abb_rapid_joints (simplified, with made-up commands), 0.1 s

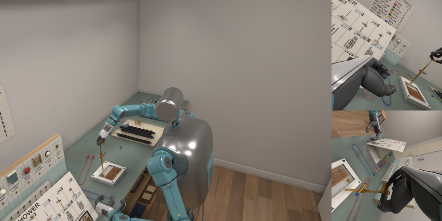R joints 94 17 -71 97 70 -68 -20, 540 47 246, 46 -4 -89, 2 100 -3, 15, tips 16 26 107, 17 66 108, 6 44 68. L joints -29 15 38 126 101 -53 11, 348 303 111, 36 -89 -26, -93 -38 0, 31, tips 15 -23 125, 21 -70 125, 4 -70 125. Torso joints 251. Base. Camera -210 1093 1125, 28 -85 -46, -94 -34 6
T_ROB_R: MoveAbsJ [93.8,17.1,-70.8,96.6,70.0,-67.6,-19.7], v10, fine, tool0;
T_ROB_R: g_MoveTo 14.5;
T_ROB_R: Set_thumb [16.5,25.5,107.1];
T_ROB_R: Set_index [17.3,66.1,108.2];
T_ROB_R: Set_middle [6.4,44.0,67.9];
T_ROB_L: MoveAbsJ [-28.5,14.5,37.8,126.3,100.8,-53.2,11.3], v10, fine, tool0;
T_ROB_L: g_MoveTo 31.2;
T_ROB_L: Set_thumb [15.4,-23.3,124.7];
T_ROB_L: Set_index [20.9,-69.5,125.1];
T_ROB_L: Set_middle [4.3,-69.5,125.2];
Set_torso [251.3];
Set_base [0.0,0.0,0.0];

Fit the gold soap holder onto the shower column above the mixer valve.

T_ROB_R: MoveAbsJ [93.5,17.2,-70.9,96.9,69.7,-67.4,-19.6], v20, fine, tool0;
T_ROB_R: g_MoveTo 10.7;
T_ROB_R: Set_thumb [16.4,26.9,106.3];
T_ROB_R: Set_index [17.7,62.0,106.8];
T_ROB_R: Set_middle [6.4,44.0,68.0];
T_ROB_L: MoveAbsJ [-28.5,14.5,37.9,126.3,100.8,-53.2,11.4], v10, fine, tool0;
T_ROB_L: g_MoveTo 31.1;
T_ROB_L: Set_thumb [15.6,-23.3,124.7];
T_ROB_L: Set_index [20.9,-69.8,125.2];
T_ROB_L: Set_middle [4.3,-69.3,124.8];
Set_base [0.0,-0.1,0.0];
